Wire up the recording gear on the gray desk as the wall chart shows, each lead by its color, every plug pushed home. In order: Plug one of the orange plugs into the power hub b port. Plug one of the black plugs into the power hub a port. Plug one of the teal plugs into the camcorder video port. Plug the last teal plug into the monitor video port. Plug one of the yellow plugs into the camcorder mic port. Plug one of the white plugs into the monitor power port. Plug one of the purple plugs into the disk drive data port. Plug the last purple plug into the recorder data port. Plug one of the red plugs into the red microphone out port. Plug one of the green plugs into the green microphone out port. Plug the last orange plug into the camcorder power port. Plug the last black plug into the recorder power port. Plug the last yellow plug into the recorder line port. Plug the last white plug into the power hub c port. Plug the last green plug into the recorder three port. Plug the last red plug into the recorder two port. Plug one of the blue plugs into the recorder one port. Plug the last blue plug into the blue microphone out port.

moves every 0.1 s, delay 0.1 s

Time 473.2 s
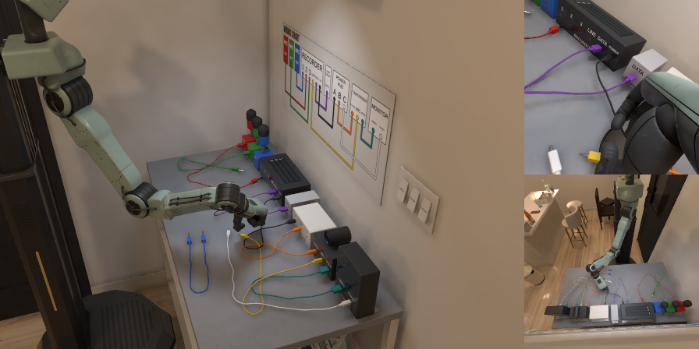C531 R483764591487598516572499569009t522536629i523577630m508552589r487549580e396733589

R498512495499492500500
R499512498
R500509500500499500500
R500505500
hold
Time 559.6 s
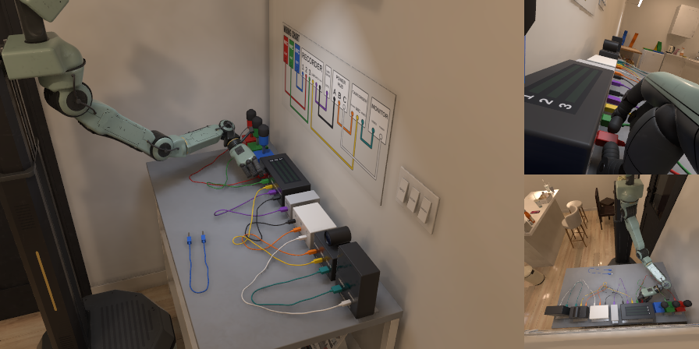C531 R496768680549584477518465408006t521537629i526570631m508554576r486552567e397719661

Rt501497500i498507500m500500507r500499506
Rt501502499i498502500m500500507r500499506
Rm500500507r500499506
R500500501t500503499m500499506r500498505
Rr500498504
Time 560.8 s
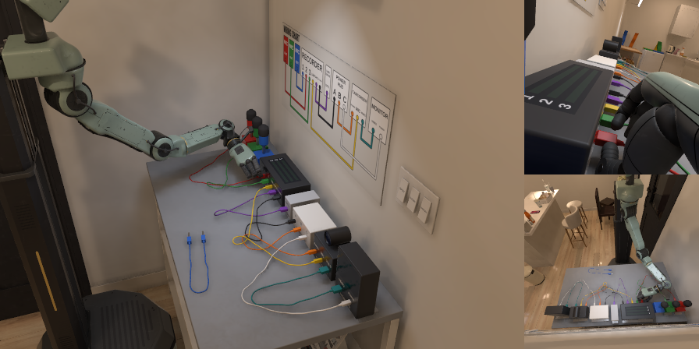C531 R495767681549584477518465408010t522536629i523577631m508552589r487548580e397719661

R484487499
R483486495500499500500
R486489488501496500500
R489491482502493501500
R491492478502492502500
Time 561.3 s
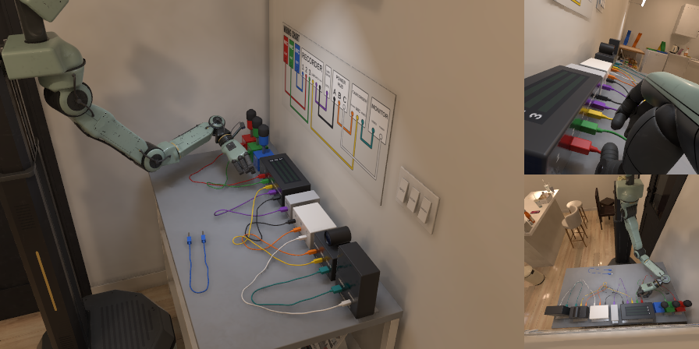C531 R487761678549584480520466408011t522535629i523578631m508552589r487548580e389728655

R492492474502491502500
R492493471502490502500
R491493467503489502500
R491492464503488502500
R490492463503487502500
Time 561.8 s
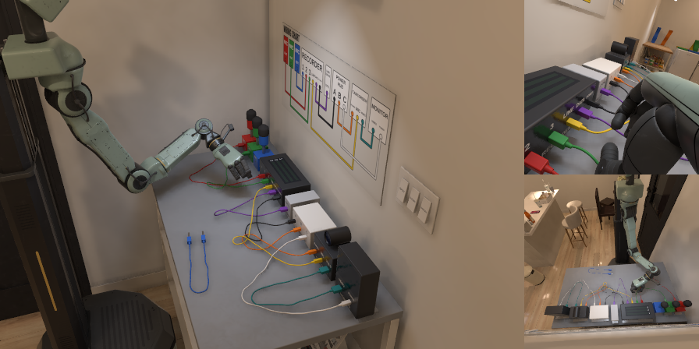C531 R482757662548588496542473413011t522535629i523578631m508552589r487548580e377740637

R490493464503487502500
R489496464502486501500
R487499465501486501500
R487500465500486501500
R487500465500485500500
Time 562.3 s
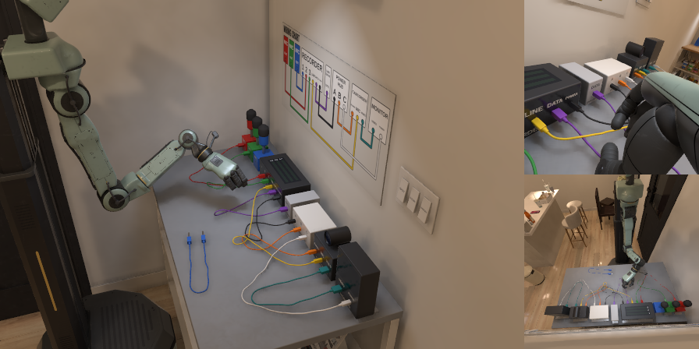C531 R475754643543589512565478427011t522535629i523578631m508552589r487548580e361748619

R487501466501485500500
R486501466501486501500
R487501467501486501500
R488501469500486501500
R489501470500487501500
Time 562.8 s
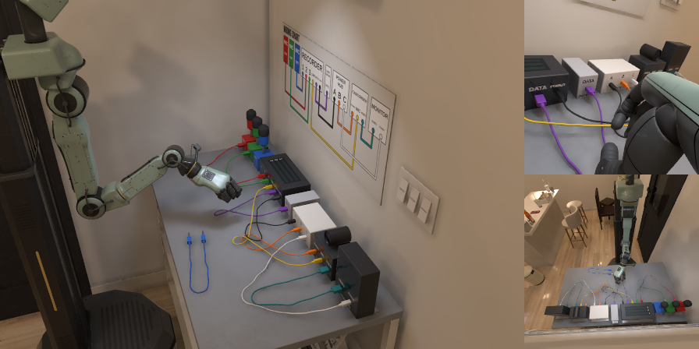C531 R467755624536590525583481448011t522535629i523578631m508552589r487548580e345749610

R489500471501488501500
R489501471501488501500
R489501471500487501500
R488502471500487501500
R484503472500486500500
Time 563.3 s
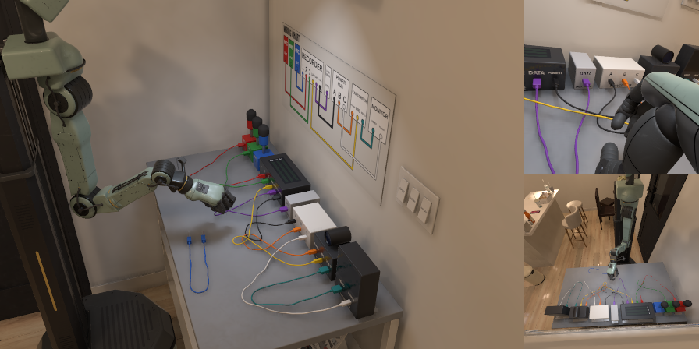C531 R460755608527590534594483471011t522535629i523578631m508552589r487548580e341749611

R479505473500486500500
R475507476500486500500
R473508479500485500500
R472509479500485500500
R471510478500486500500
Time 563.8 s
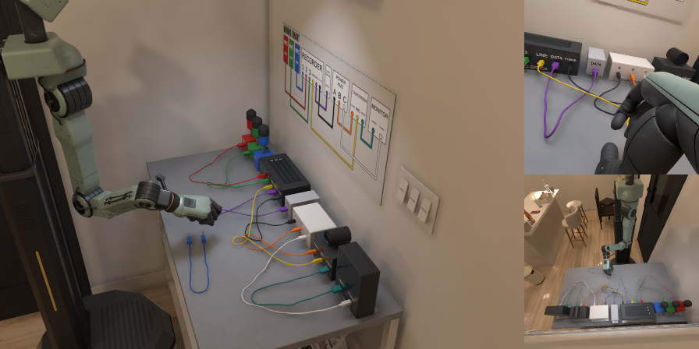C531 R447758595518590541598481497011t522535629i523578631m508552589r487548580e342749612

R471511479500486500500
R475513482499486500500
R482516487499490501500
R489518492500494501500
R496516497
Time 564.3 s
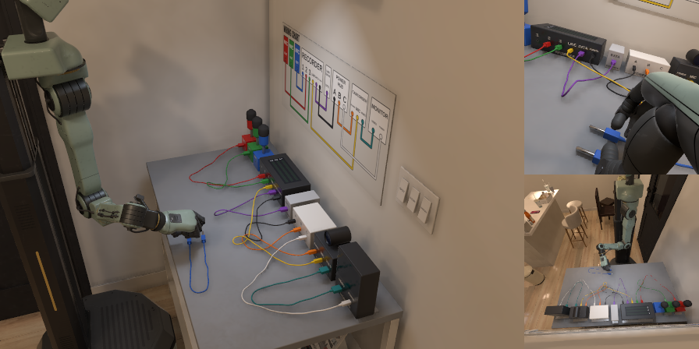C531 R434764586512590543596479518011t522535629i523578631m508552589r487548580e345749611

R500511500
R500505500
hold
hold
hold
R500500500500500501500
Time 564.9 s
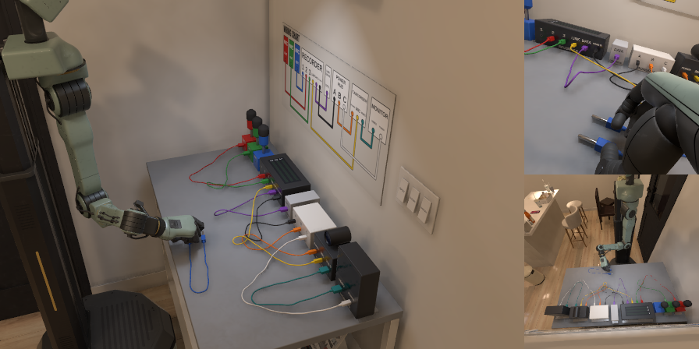C531 R433769585510589544596479521011t522535629i523578631m508552589r487548580e345749611

R501501500501500501500
R501503501502499502500
R501505501503499503500
R502505500502499502500
R501505500501499501500
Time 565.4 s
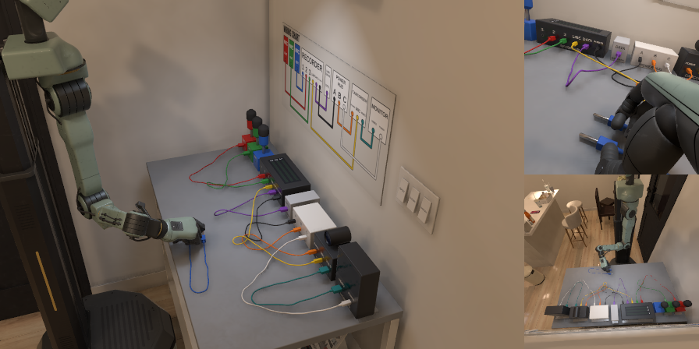C531 R433770585507588546596482521011t522535629i523578631m508552589r487548580e346749609

R500505500501499501500
R500506500
R501506500
R500505500
R500505500
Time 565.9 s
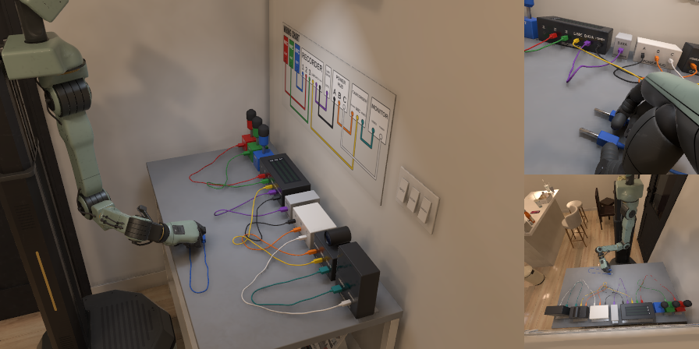C531 R433774585505588548596483522011t522535629i523578631m508552589r487548580e347749608

R500504500
R500503500
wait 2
Rt500501500i500498500
Rt500505500i501495500
hold
